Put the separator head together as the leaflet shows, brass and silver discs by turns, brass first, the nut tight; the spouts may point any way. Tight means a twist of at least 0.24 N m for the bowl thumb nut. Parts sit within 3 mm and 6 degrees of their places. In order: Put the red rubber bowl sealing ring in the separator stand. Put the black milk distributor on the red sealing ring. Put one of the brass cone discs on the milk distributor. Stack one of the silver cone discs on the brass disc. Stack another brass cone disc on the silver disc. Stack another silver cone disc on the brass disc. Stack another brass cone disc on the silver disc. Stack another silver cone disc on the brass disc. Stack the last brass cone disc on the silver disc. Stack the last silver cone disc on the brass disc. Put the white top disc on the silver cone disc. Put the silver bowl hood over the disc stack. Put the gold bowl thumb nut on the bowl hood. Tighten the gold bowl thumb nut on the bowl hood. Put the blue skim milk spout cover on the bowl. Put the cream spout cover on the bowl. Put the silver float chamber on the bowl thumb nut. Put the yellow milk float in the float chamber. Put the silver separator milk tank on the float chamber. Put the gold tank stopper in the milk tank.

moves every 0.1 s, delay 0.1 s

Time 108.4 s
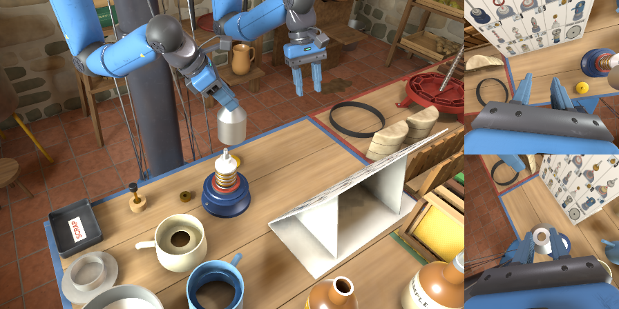C544 R495616419559580511518500402033e404606456 L551622435520594472402517485039e498606508

R488498503
R494500502
R497500501
hold
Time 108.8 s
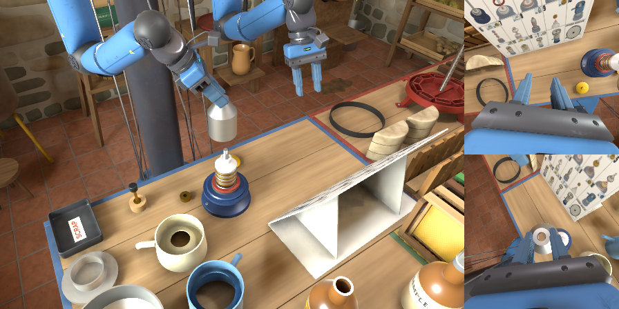C544 R493616420559580511518500402033e402606458 L551622435520594472403517485039e498606508

hold
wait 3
R501499488
R503500475
R504500468
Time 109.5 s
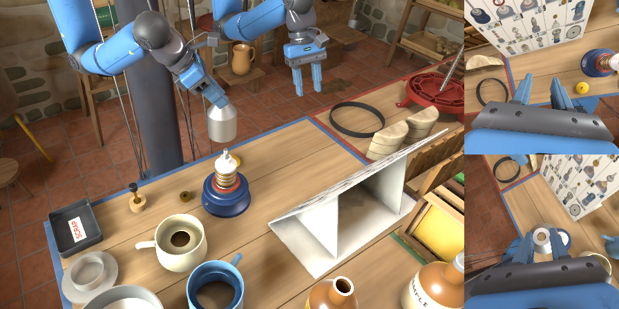C544 R493617415559580511519500402033e405606455 L551622435520594472403517485039e498606508

R505502469500500500500
R503510480
R500521492
R499532499
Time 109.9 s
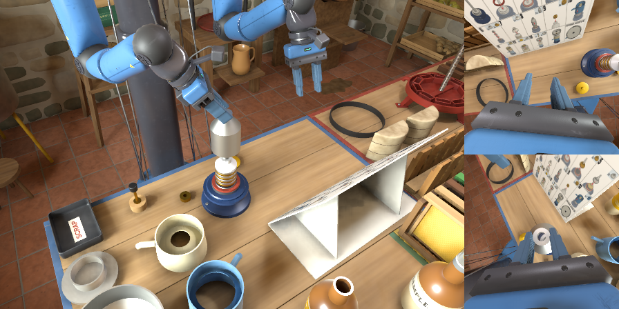C544 R495622405559580512519500402033e408605451 L551622435520594472402517485039e498606508

R499540501
R500540501
R500535500
R499524500
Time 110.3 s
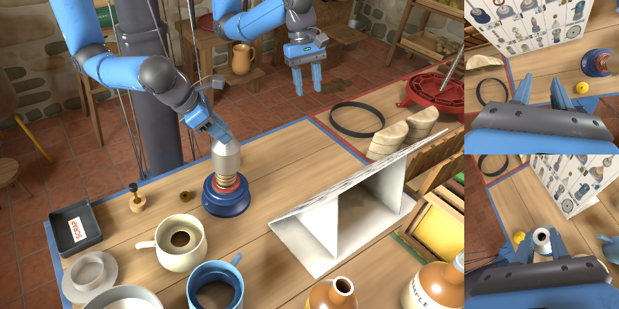C544 R495637405559580511519500402033e405606455 L550622435520594472403517485039e498606508

R499515500
R500510501
R500509501
R499510501
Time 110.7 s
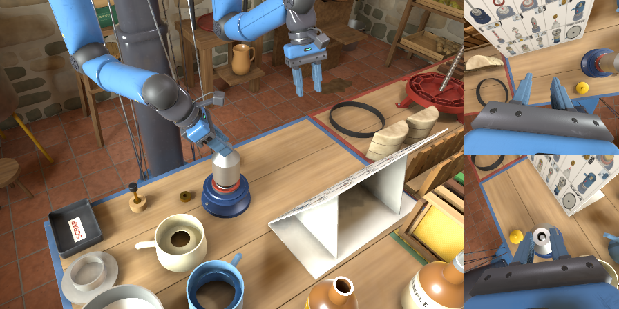C544 R495644405559580511519500402033e404606455 L551622435520594472403517485039e498606508

R499511500
R500507500
R500503501
R500501501
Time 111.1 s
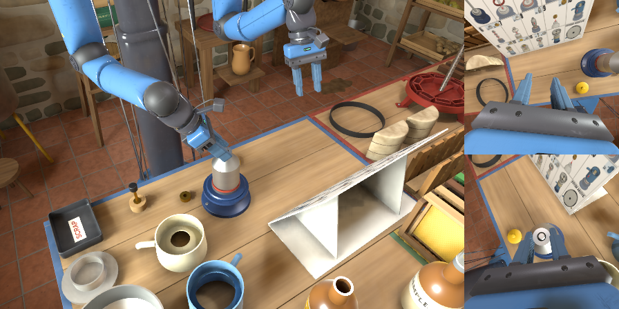C544 R495648405559580511519500402033e404606455 L551622435520594472403517485039e498606508

hold
hold
R500501501500500500515
R500501501500499500511
hold
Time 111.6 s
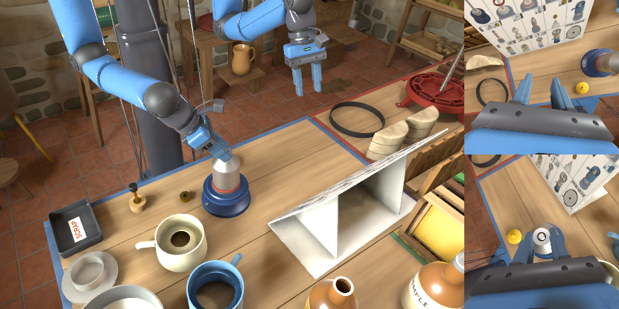C544 R495648405559580511519500402033e404606455 L551622435520594472403517485039e498606508

R500501501500500500500
R500499500
hold
R500494500
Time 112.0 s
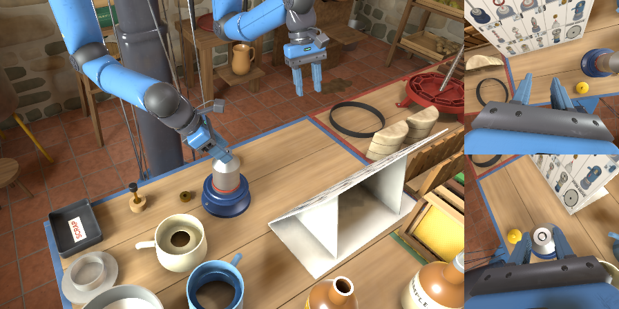C544 R495649405559580511519500402044e404606455 L551622435520594472403517485039e498606508

R500484500
R498481500500500501507
R495485499499500502500
R489496499498499503500
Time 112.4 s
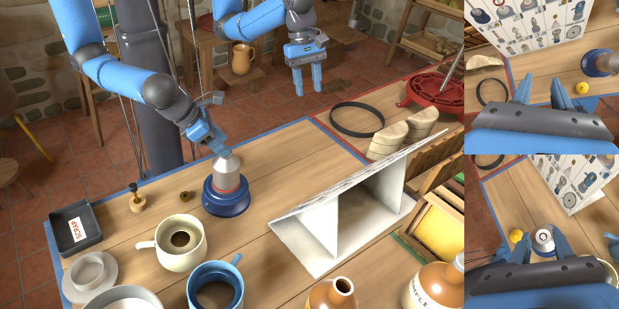C544 R493642405558581510519499402051e404606455 L551622435520594472403517485039e498606508

R480511498496497506500
R472525498494495509500
R467534498492493513500
R465539499491489516500
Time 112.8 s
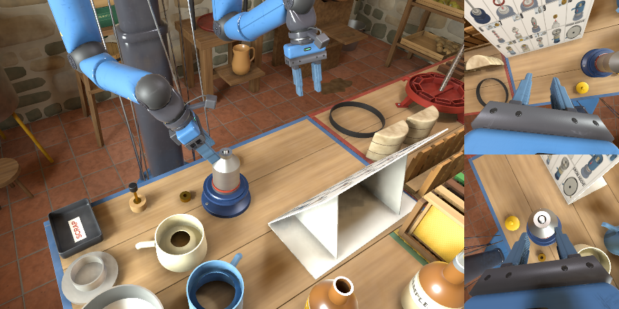C544 R482652404546588507527494404051e401606458 L551622435520594472403517485039e498606508

R467542500490485518500
R471544501490481519500
R474546502492477521500
R479543503494477520500
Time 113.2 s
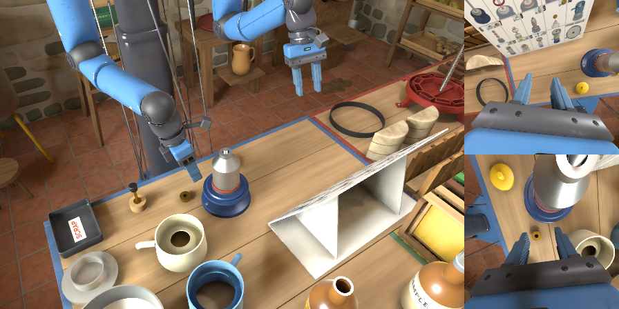C544 R469672404517598503555493417051e401606458 L551622435520594472403517485039e498606508

R485535502496481516500
R490526501497488510500
R496516501499495504500
R498508501500499501500
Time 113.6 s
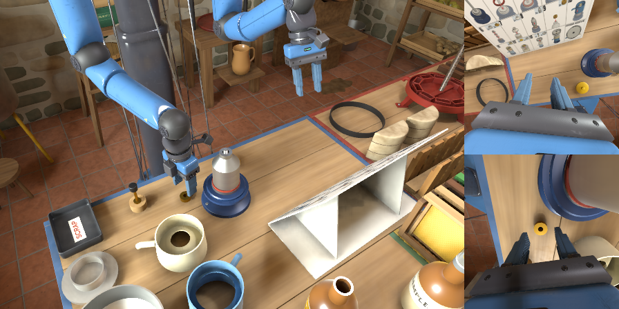C544 R464684405500600500571500430051e405606455 L551622435520594472403517485039e498606508

hold
R500500500500500500500
hold
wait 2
R500511500
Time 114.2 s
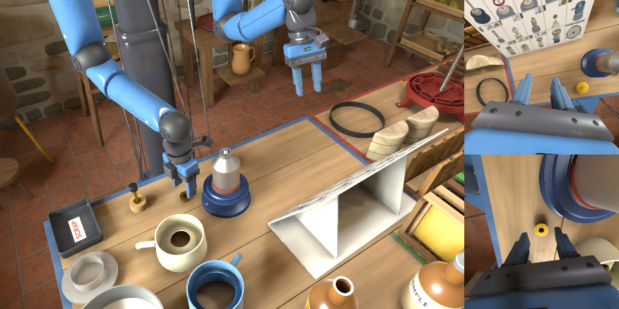C544 R464685405500600500571500430051e405606455 L551622435520594472403517485039e498606508

R500521501
R500520500
R500515500500500500460
R500509500500500500460
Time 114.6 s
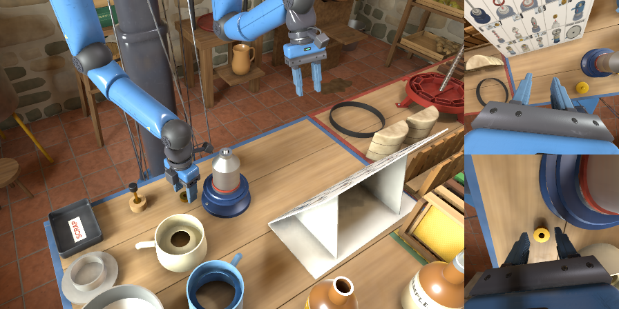C544 R464693405500600500571500430051e407606453 L551622435520594472403517485039e498606508

R500503500499500500460
hold
R500500500500500500500
R500500500500500500460
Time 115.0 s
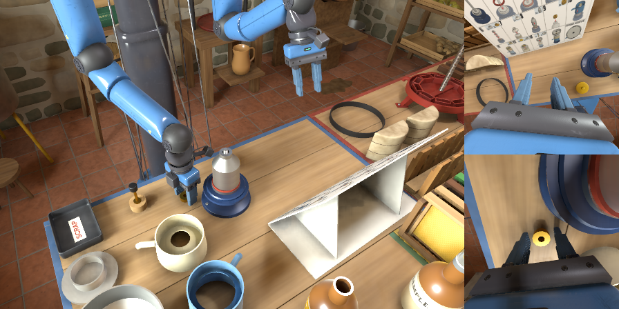C544 R464694405500600500571500430033e407606453 L551622435520594472403517485039e498606508

hold
hold
hold
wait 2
R500487500
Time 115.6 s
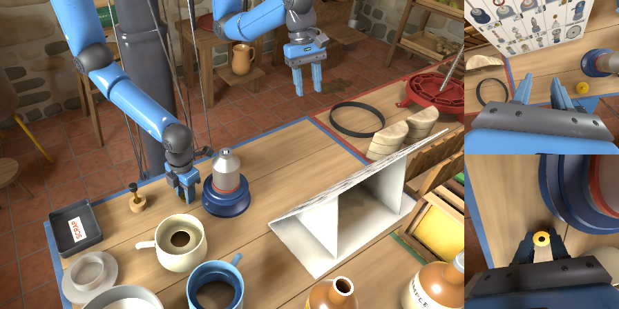C544 R464694405500600500571500430033e407606453 L551622435520594472403517485039e498606508

R500475500500499500500
R501472500500495500500
R502473501501490500500
R506474500501481500500
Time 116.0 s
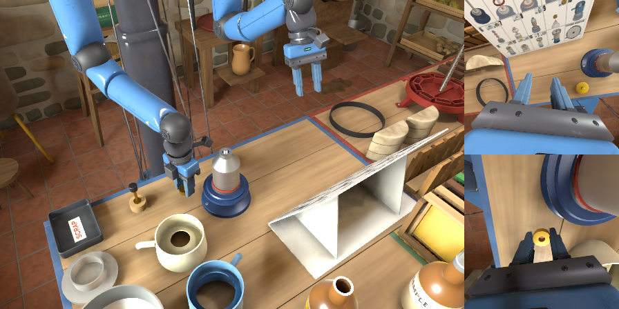C544 R465682405500600500577500436033e405606455 L551622435520594472403517485039e498606508

R508474500500472500500
R510471500500466501500
R511469500500462501500
R512468500500461500500
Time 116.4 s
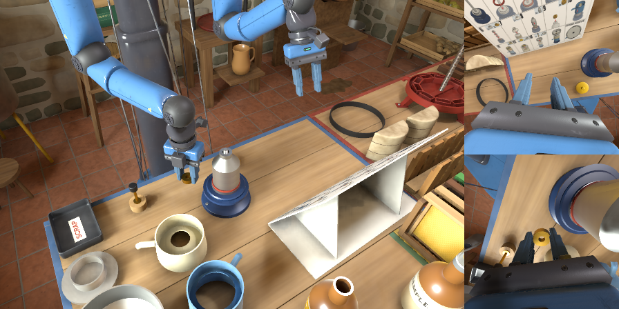C544 R469668405500600500599500489033e406606454 L551622435520594472403517485039e498606508

R511468500500461500500
R511468500500460500500
R512467499500460500500
R512467499500460500500
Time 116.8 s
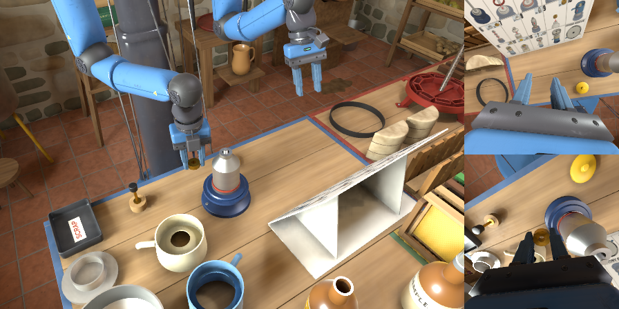C544 R475653405501600499588500548033e410605452 L551622435520594472403517485039e498606508

R511468500501460501500
R513471500500461501500
R515475500500461500500
R522486500500461500500
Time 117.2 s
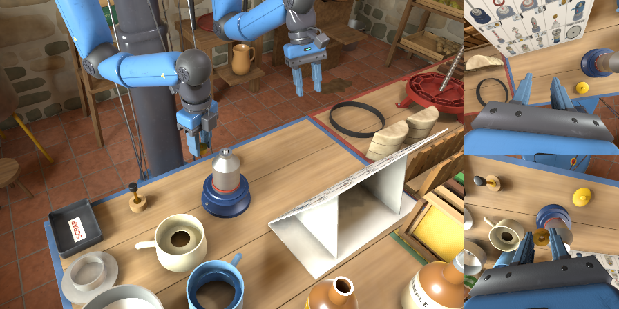C544 R480642405500600500551500586033e416604448 L551622435520594472403517485039e498606508

R528496500500462500500
R528501500500467500500
R524502500500473500500
R516502500500481500500
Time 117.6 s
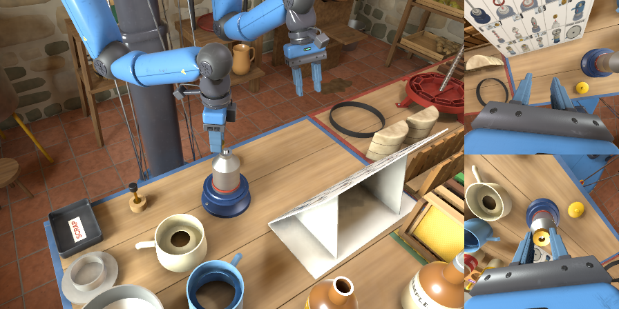C544 R492642405499600500499500600033e425602444 L551622435520594472403517485039e498606508

R509501500500488499500
R505500500500493499500
R502499500
hold
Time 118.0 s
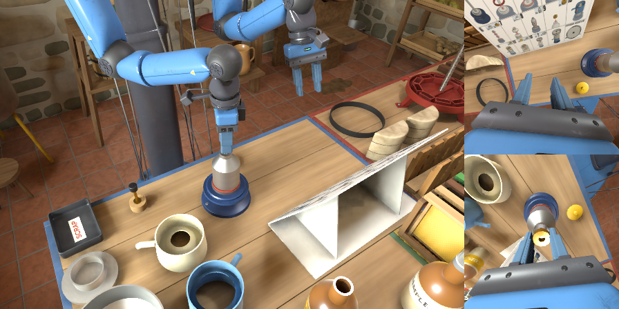C544 R494642405500600500490500599033e427601444 L551622435520594472403517485039e498606508

R500500500500500500500
hold
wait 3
R499501500
R499502500
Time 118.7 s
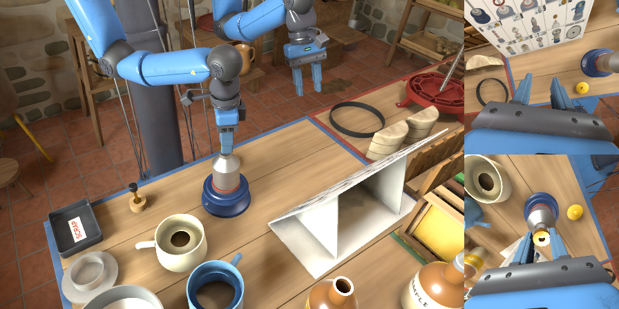C544 R494643405500600500490500599033e427601444 L551622435520594472403517485039e498606508

R499503500
R499503500
R500503500
R500502500
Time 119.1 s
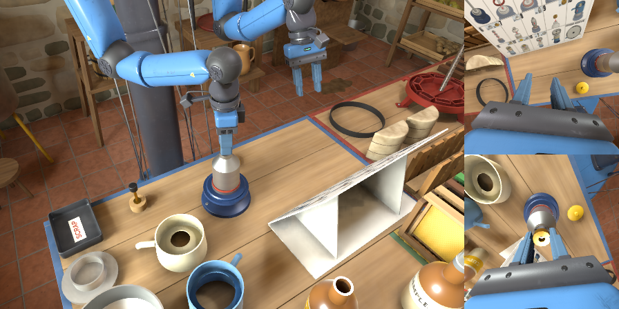C544 R494644405500600500490500599033e426601444 L551622435520594472403517485039e498606508

R500499500
hold
hold
hold
hold
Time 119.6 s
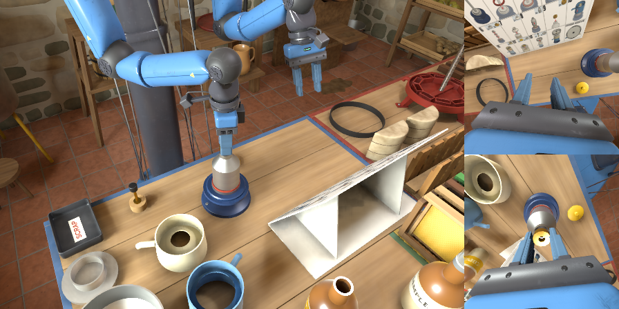C544 R494644405500600500490500599033e426601444 L551622435520594472403517485039e498606508

hold
R501497500
R501495501
R501495501
hold
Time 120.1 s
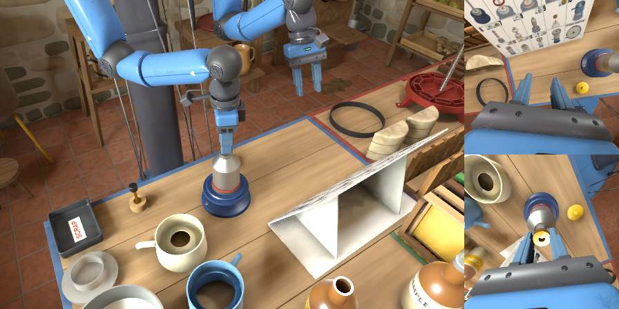C544 R495642405500600500490500599033e427601444 L551622435520594472403517485039e498606508

hold
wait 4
R499500500
R498501500
R498502500
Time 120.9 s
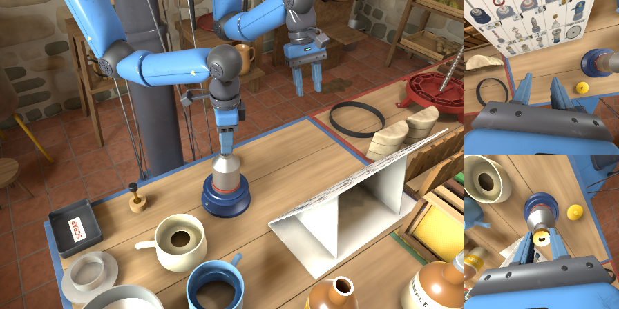C544 R494643405500600500490500599033e426601444 L551622435520594472403517485039e498606508

R499502500
R500502500
R500503500
R500503500
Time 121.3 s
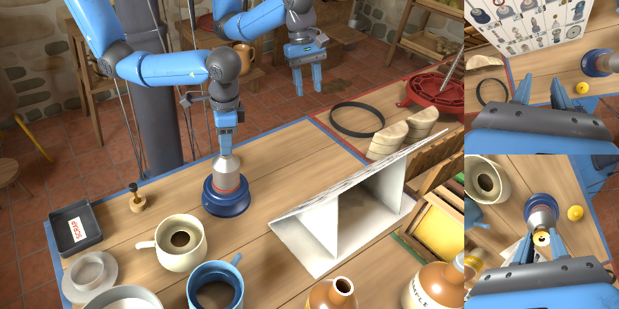C544 R494644405500600500490500599033e426602444 L551622435520594472403517485039e498606508

R500502500
R500502500
R501502500
R501503500
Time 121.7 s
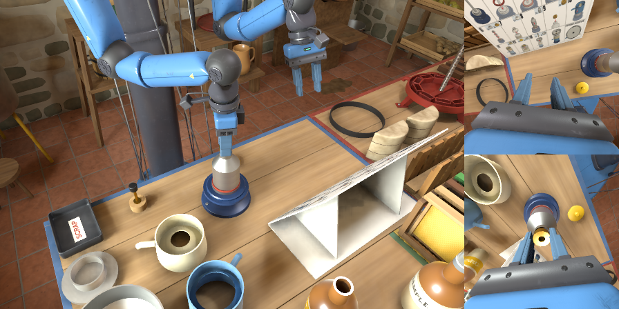C544 R494645405500600500490500599033e426601444 L550622435520594472403517485039e498606508

R500499500
hold
hold
hold
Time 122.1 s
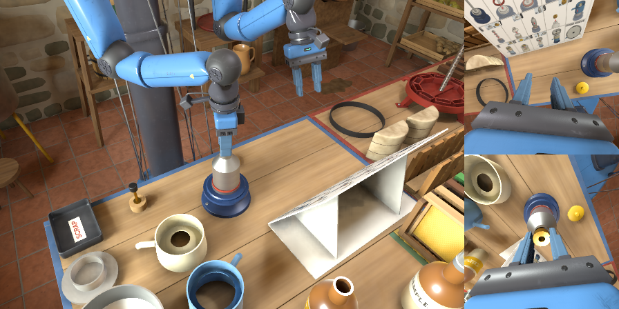C544 R494645405500600500490500599033e426602444 L551622435520594472402517485039e498606508

hold
hold
R501500501500510500500
R501500501500523500500
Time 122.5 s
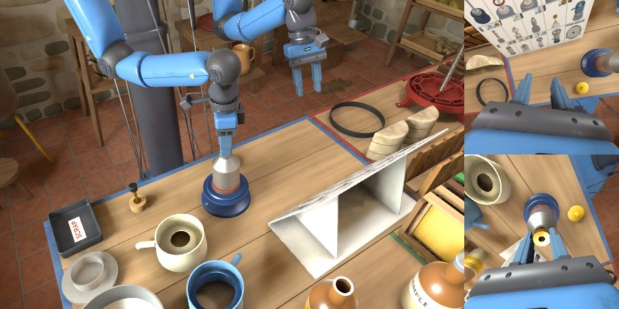C544 R494645405500600500501500600033e426602444 L551622435520594472403517485039e498606508

R501500501500536500500
R501500500500546500500
R501500500500551500500
R500500500500552500500
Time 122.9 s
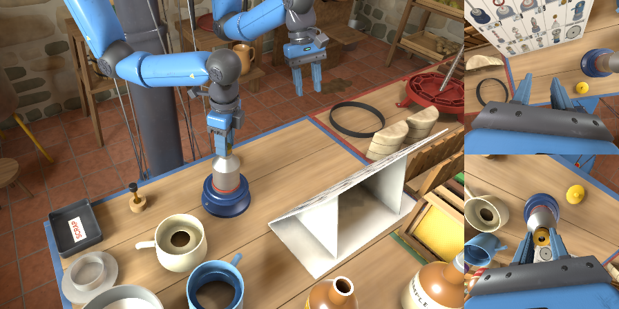C544 R494645405500600500566500575033e426601444 L550622435520594472403517485039e498606508

R500500500500551500500
R500500500500551500500
R500500500500551500500
R500500499500551500500
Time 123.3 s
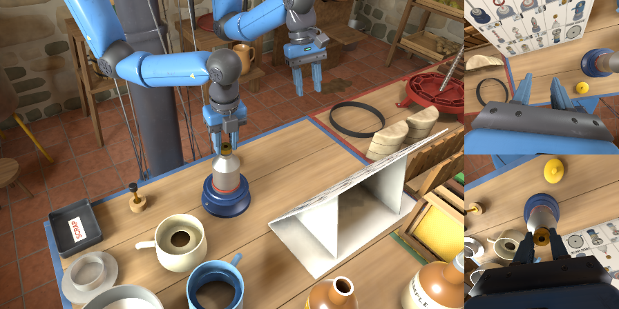C544 R494645405500600500600500507033e426602444 L551622435520594472403517485039e498606508

R500500499500551500500
R500500499500552500500
R499500499500551500500
R499500499500551500500
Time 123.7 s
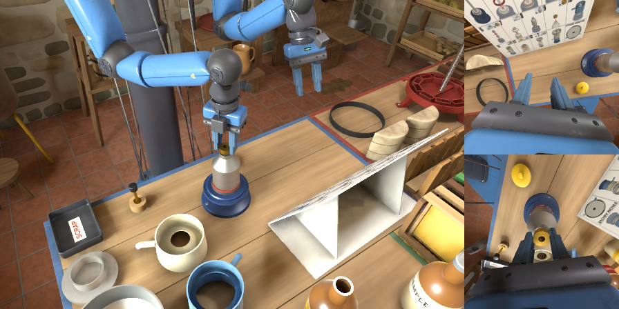C544 R494645405500600500581500442033e426601444 L551622435520594472403517485039e498606508

R499500500500551500500
R499500500500551500500
R498500500500552500500
R498500500500550500500
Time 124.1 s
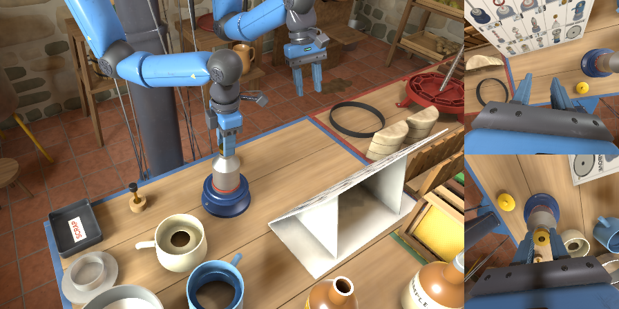C544 R494645405500600500506500400033e426601444 L551622435520594472402517485039e498606508

R498500500500540500500
R498500501500529500515
R498500501500516500509
hold
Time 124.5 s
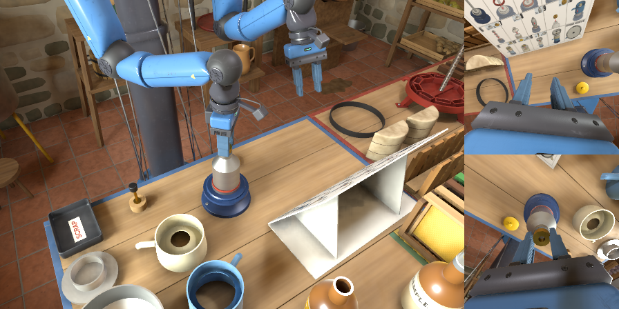C544 R494645405500600500471500404033e426601444 L551622435520594472402517485039e498606508

hold
hold
hold
R500500500500498500500
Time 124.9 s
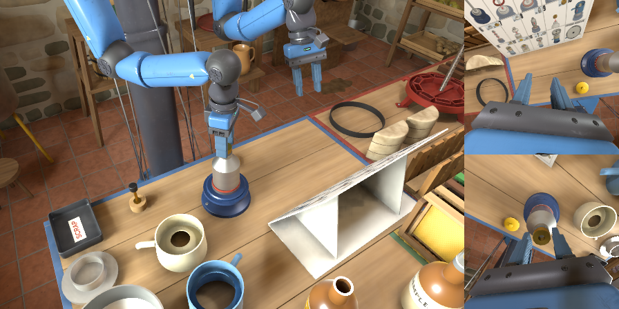C544 R494645405500600500470500405042e426602444 L550622435520594472403517485039e498606508

R501500500500488500500
R500500500500476500500
R500499500500462500500
R500499500500451500500
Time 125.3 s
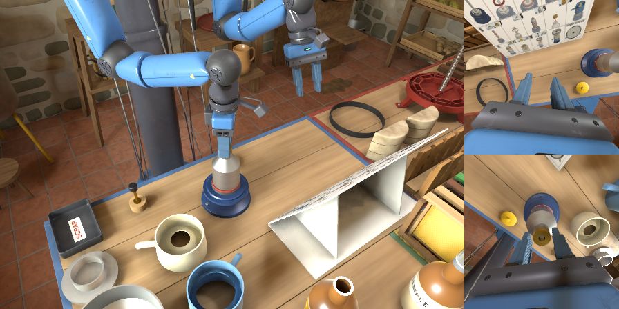C544 R494645405500600500506500400042e426602444 L551622435520594472403517485039e498606508

R500499500500447500500
R500500500500446500500
R500500500500446500500
R500500500500446500500
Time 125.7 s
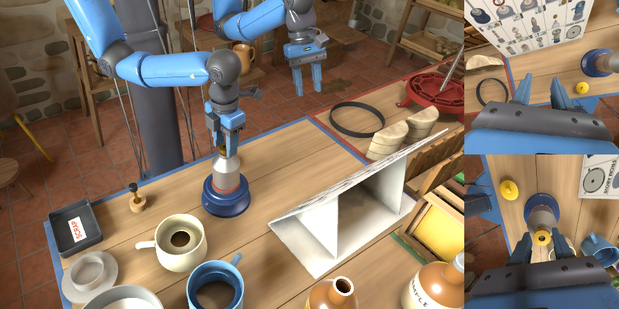C544 R494645405500600500577500436042e426602444 L551622435520594472403517485039e498606508

R500500500500446500500
R500500500500446500500
R499499500500446500500
R499499500500446500500
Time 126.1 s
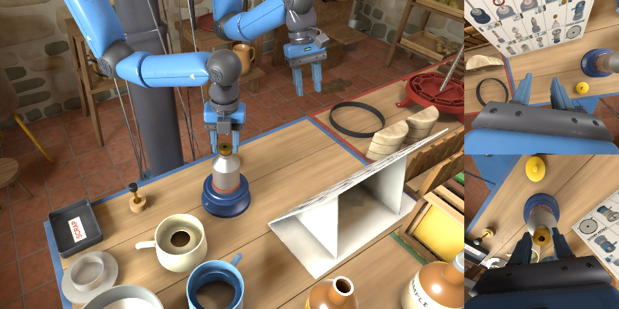C544 R494645405500600500599500514042e426602444 L551622435520594472403517485039e498606508

R500500500500446500500
R500500500500446500500
R500500500500445500500
R500500500500445500500
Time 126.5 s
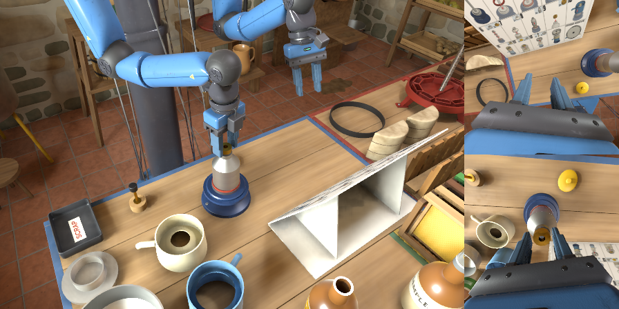C544 R494645405500600500546500589042e426602444 L551622435520594472403517485039e498606508

R500500500499446500500
R500500501499446500500
R500499501500446500500
R500499500500446500500
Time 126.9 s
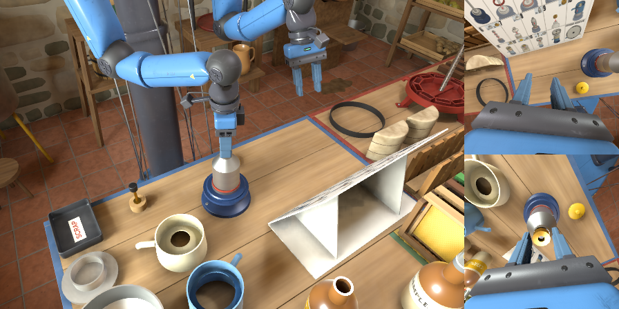C544 R494645405500600500466500594042e426602444 L551622435520594472403517485039e498606508

R500500500500446500500
R500500500500446500500
R500500500500446500500
R500500500500446500500
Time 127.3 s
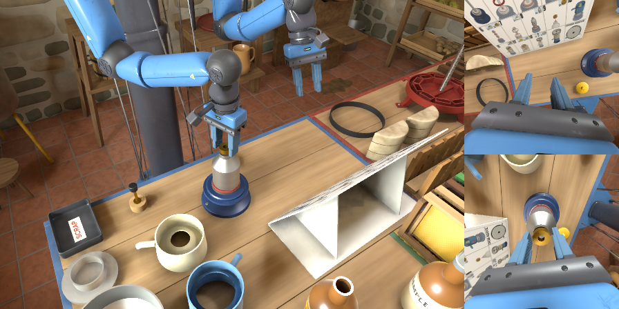C544 R494645405500600500412500547042e426601444 L551622435520594472403517485039e498606508

R500499500500446500500
R499499500500446500500
R499500500499446500500
R500500500500448500500
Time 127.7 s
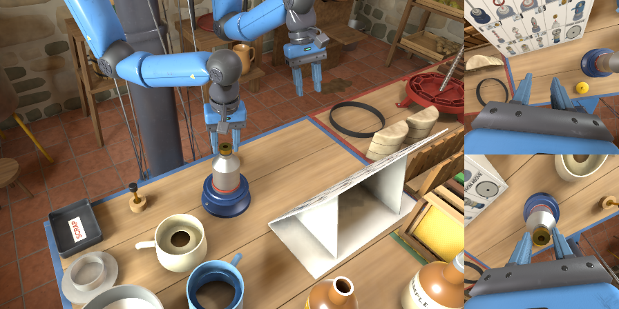C544 R494645405500600500410500457042e426602444 L551622435520594472403517485039e498606508

R500500500500457500500
R500500500500469500500
R500500501500484500500
hold
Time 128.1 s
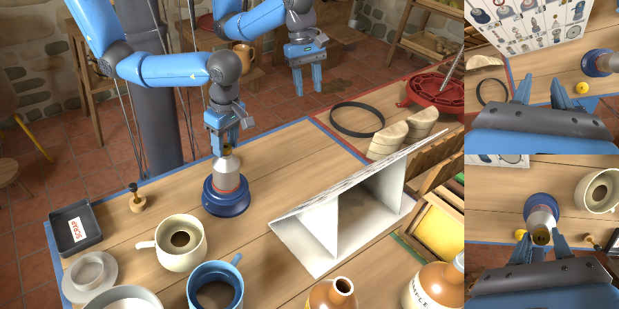C544 R494645405500600500433500426042e426601444 L551622435520594472403517485039e498606508

hold
R500500500500500500460
R500500500500500500460
R500499500500500500460
hold
R500499500500500500469
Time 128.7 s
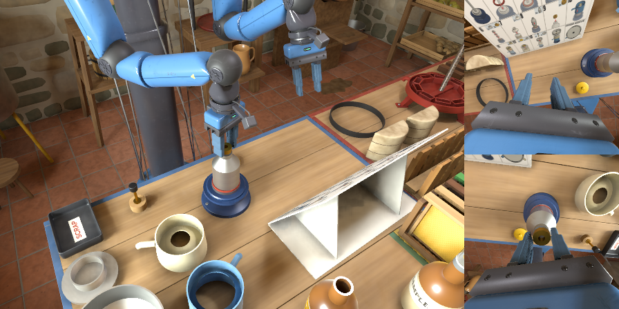C544 R494645405500600500433500426031e426601444 L551622435520594472403517485039e498606508

hold
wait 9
R500499500500512500500
R500499500500525500500
R500499500500538500500
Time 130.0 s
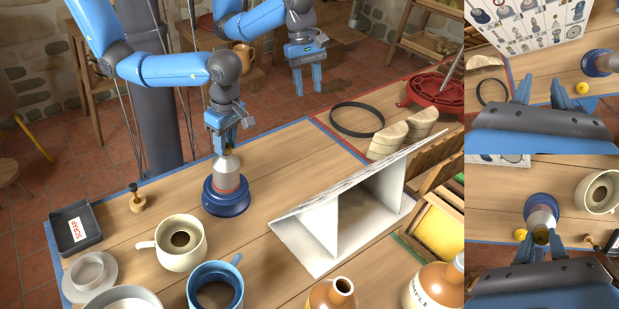C544 R494645405500600500424500435031e426601444 L551622435520594472403517485039e498606508

R500499500500549500500
R500499500500553500500
R499499500500554500500
R499499500500554500500
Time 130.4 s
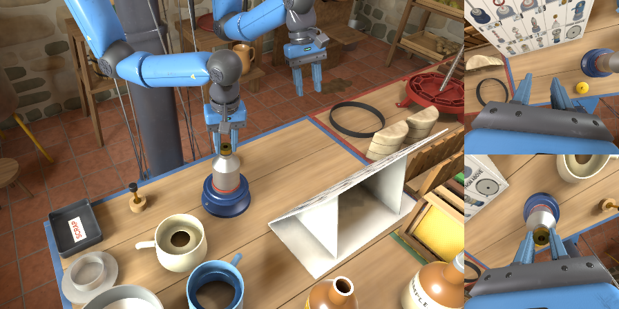C544 R494645405500600500401500514031e426601444 L551622435520594472403517485039e498606508

R499499500500555500500
R499499500500555500500
R499499500500554500500
R499499500500554500500
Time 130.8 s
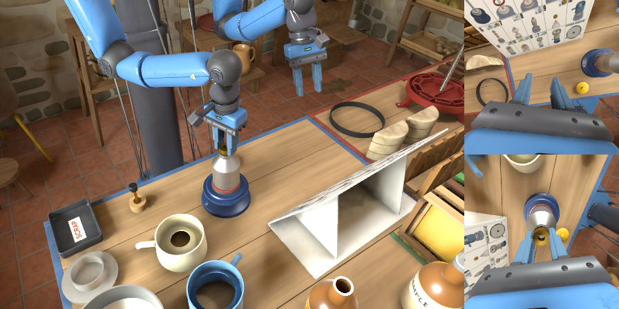C544 R494645405500600500436500577031e426601444 L551622435520594472402517485039e498606508

R499499500500554500500
R499499500500554500500
R499499500500554500500
R499499500500555500500
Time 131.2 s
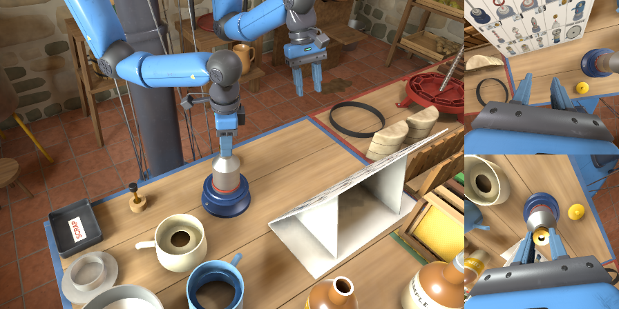C544 R494645405500600500524500597031e426601444 L551622435520594472402517485039e498606508

R498499501500555500500
R499499501500554500500
R499499501500554500500
R499499501500554500500
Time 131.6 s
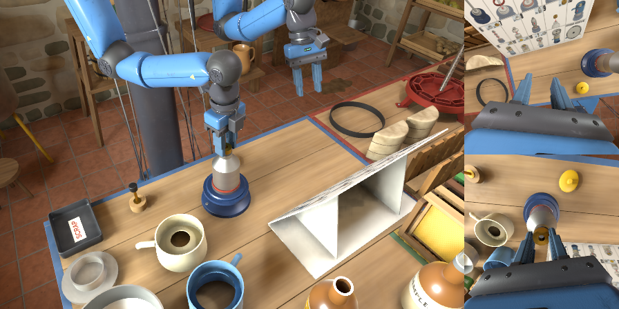C544 R494645405500600500588500547031e426602444 L551622435520594472402517485039e498606508

R499499501500554500500
R499499501500554500500
R499499501500554500500
R499499501500554500500
